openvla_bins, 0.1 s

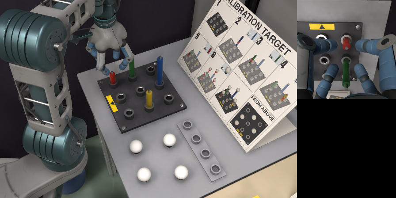R -117 -115 967, 0 61 80, 34 -75 57, 53, tips 0 -36 157, 36 0 157, 0 36 158, -36 0 157. Base. Camera 823, -1 -61 -80

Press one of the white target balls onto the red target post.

128 129 124 128 128 128 86 128 128 128 128 128 128 128 128 128 128 128 128 128 128 128
